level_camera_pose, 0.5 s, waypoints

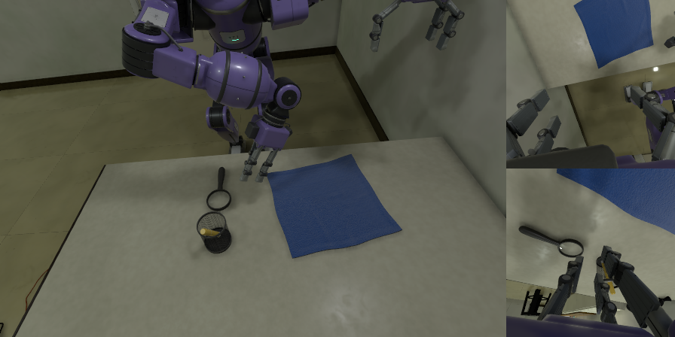R -70 569 522, -46 84 -29, 41 -9 -91, 28. L 330 292 635, 0 100 0, -100 0 -1, 128. Camera 702, -8 73 68, 99 11 0
R482642381454584471541491409028 L582573409500600500400500499128

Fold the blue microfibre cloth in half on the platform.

R502659405500600500519500402028 L582575409
